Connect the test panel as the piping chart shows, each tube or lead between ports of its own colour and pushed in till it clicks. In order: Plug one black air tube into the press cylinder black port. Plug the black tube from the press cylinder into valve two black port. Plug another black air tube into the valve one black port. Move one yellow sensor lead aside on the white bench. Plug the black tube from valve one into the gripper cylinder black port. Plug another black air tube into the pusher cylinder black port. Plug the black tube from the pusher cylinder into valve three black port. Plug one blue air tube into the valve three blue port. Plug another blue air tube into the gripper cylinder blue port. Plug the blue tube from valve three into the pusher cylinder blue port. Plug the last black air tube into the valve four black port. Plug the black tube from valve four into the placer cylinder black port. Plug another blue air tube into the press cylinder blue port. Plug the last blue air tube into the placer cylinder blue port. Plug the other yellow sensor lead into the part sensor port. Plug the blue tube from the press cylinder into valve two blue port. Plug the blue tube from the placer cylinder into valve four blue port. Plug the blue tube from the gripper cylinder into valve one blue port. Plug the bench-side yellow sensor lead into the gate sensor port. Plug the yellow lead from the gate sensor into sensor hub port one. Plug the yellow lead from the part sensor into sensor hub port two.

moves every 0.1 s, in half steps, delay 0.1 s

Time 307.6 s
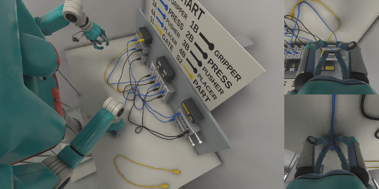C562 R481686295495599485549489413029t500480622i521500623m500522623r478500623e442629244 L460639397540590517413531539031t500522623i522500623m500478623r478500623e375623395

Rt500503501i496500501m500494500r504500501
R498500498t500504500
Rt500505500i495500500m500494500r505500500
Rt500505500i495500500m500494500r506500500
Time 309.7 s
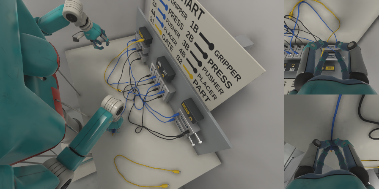C562 R481681296496599488556492417006t500493621i508500622m500512624r486500624e443630242 L460639397540590517413531539031t500522623i522500623m500478623r478500623e375623395

R503422534520466496500t500513492i479500485m500474482r527500482e520500498
R505424539521464494500
R507428541521462494500
R509432545519460491500
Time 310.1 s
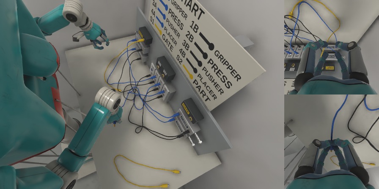C562 R482665303501600503574501433006t500493621i508500622m500512624r486500624e447630241 L460639397540590517413531539031t500522623i522500623m500478623r478500623e375623395

R510436549517460491500
R512440551513460491500
R512444555511458489500
R514450557511456489500
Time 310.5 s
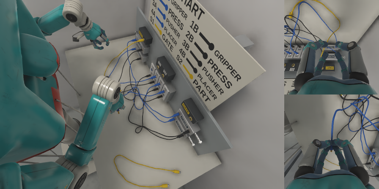C562 R484649315505598518592502461006t500493621i508500622m500512624r486500624e456629246 L460639397540590517413531539031t500522623i522500623m500478623r478500623e375623395

R517458560509456489500
R519464562507456489500e561478537
R519470564505454488500
R521476564503452488500
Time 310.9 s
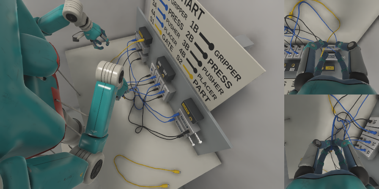C562 R488640328507596526600495494006t500493621i508500622m500512624r487500624e468625254 L460639397540590517413531539031t500522623i522500623m500478623r478500623e375623395

R523484564501452488500
R523492562501452488500
R525500560501452488500
R528506558501450490500
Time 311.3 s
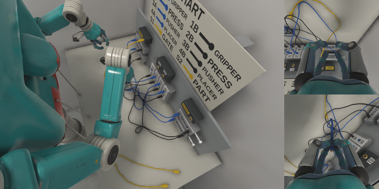C562 R493636342505595530595486529006t500493621i508500622m500512624r487500624e479618262 L460639397540590517413531539031t500522623i522500623m500478623r478500623e375623395

R530514556501450490500
R530522554501452488500
R530530549503452488500
R531536545505452488500
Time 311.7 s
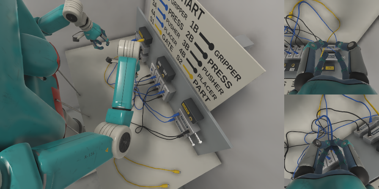C562 R499640355502595531576478561006t500493621i508500622m500512624r487500624e488610270 L461639397540590517413531539031t500522623i522500623m500478623r478500623e375623395

R535544539505454488500
R536546533505458488500
R532542523505468490500
R527534516505476492500
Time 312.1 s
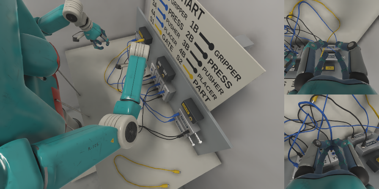C562 R506649364499594534549471582006t500493621i508500622m500512624r487500624e492605275 L461639397540590517413531539031t500522623i522500623m500478623r478500623e375623395

R517522507502486494500
R510508503
R502502500
hold
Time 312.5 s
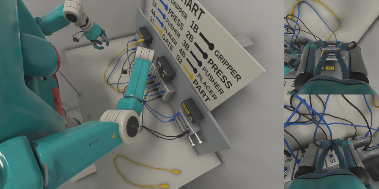C562 R510655366499593536538467586006t500493621i508500622m500512624r486500624e492602277 L461639397540590517413531539031t500522623i522500623m500478623r478500623e375623395

hold
hold
hold
R510496505502500500500
R519496508502502500500
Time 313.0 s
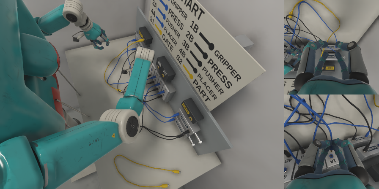C562 R511655366499593536539467586006t500493621i508500622m500512624r486500624e492603277 L461639397540590517413531539031t500522623i522500623m500478623r478500623e375623395

R525498512502502502500
R525500512502502502500
R521500510502502500500
R515500507
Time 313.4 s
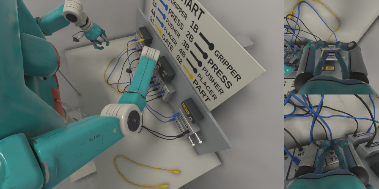C562 R515656369498593537540467585006t500493621i508500622m500512624r486500624e493599280 L461639397540590517413531539031t500522623i522500623m500478623r478500623e375623395

R510500507
R508498505
hold
hold
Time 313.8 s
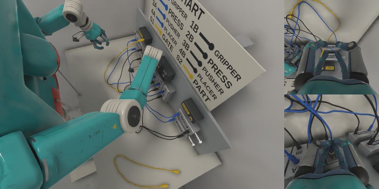C562 R518656370499593537540466585006t500493621i508500622m500512624r486500624e493597283 L460639397540590517413531539031t500522623i522500623m500478623r478500623e375623395

hold
R506496502
R512496503
R516494505
R518494505
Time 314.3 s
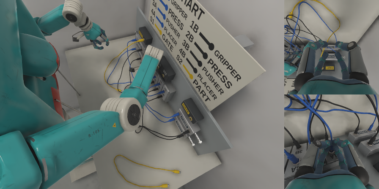C562 R519656370498593537540467585006t500493621i508500622m500512624r486500624e493596283 L460639397540590517413531539031t500522623i522500623m500478623r478500623e375623395

R519494508502500498500 L500498500
R521494508
hold
R516494505
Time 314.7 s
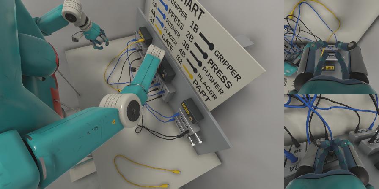C562 R520656371498593537540467585006t500493621i508500622m500512624r486500624e493594286 L460639397540590517413531539031t500522623i522500623m500478623r478500623e375623395

hold
hold
R504496500
R494498496
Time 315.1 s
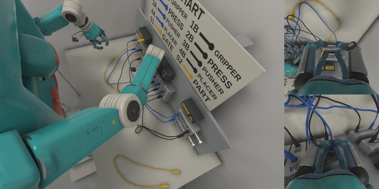C562 R520656371499593537541466585006t500493621i508500622m500512624r486500624e493594286 L460639397540590517413531539031t500522623i522500623m500478623r478500623e375623395

R492498495
hold
R492496495
hold
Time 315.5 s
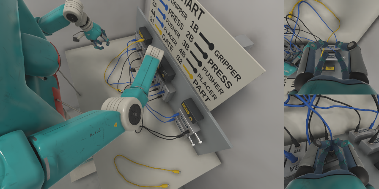C562 R520656371500592538540465585006t500493621i507500622m500512624r486500624e494596284 L461639397540590517413531539031t500522623i522500623m500478623r478500623e375623395

hold
R496498498i480500486r526500483
R498496498t500506496i488500491m500481488r519500489
Rt500494500i503500498m500497495r503500496
R496496498t500485502i514500501m500509499r492500499
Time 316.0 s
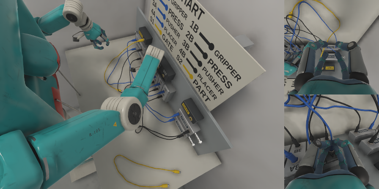C562 R520656371500592538540465585006t500493621i507500622m500512624r486500624e494596284 L460639397540590517413531539031t500522623i522500623m500478623r478500623e375623395

R492494495t500484503i516500502m500511499r490500499
R490490493t500487502m500512500r490500500
R489480493t500495500i506500501m500506500r495500500
R487468491t500499500
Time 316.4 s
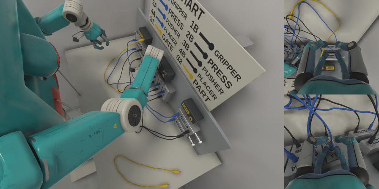C562 R519655370499593538540466585030t500478623i521500623m500521623r479500623e494597283 L460639397540590517413531539031t500522623i522500623m500478623r478500623e375623395

R487450481498502500500t500501500m500500501
R488436469498504500500
R493438461498506500500
R499450460498506500500r500500501
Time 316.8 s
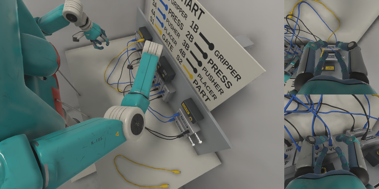C562 R517647367500593537541466585033t500477623i523500623m500523623r477500623e496599277 L461639397540590517413531539031t500522623i522500623m500478623r478500623e375623395

R502466470498504500500
R501482482
Rr501500500
R498496498500502502500
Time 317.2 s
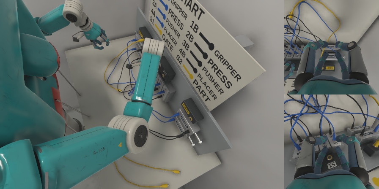C562 R517638360501593536544467584033t500477623i523500623m500523623r477500623e499601271 L461639397540590517413531539031t500522623i522500623m500478623r478500623e375623395

hold
R498498500500500500500
hold
Re490506505
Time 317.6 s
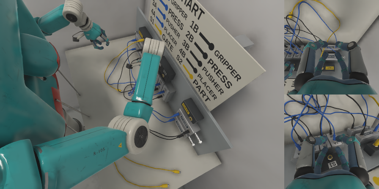C562 R517638360501593536545467583033t500477623i523500623m500523623r477500623e499601271 L460639397540590517413531539031t500522623i522500623m500478623r478500623e375623395

R500496500e475516512
Re465522517
R498498500e460522519
Re473512514
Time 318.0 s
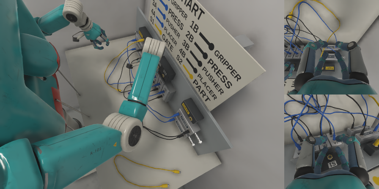C562 R517638360501593536545467583033t500477623i523500623m500523623r477500623e494604273 L460639397540590517413531539031t500522623i522500623m500478623r478500623e375623395

R498498500
hold
hold
hold
R500494496
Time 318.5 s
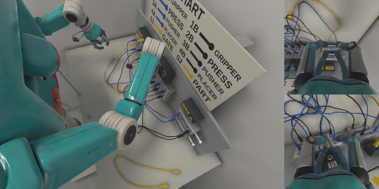C562 R517638360501593536545467583033t500477623i523500623m500523623r477500623e491605274 L461639397540590517413531539031t500522623i522500623m500478623r478500623e375623395

R501492490
R506488472
R513484457500502498500
R518484447498504496500
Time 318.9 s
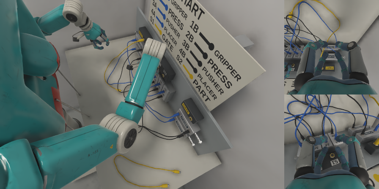C562 R518636356501593536545467583032t500477623i523500623m500523623r477500623e491606272 L460639397540590517413531539031t500522623i522500623m500478623r478500623e375623395

R516486449498506498500
R511490465
R505494482500502500500
hold
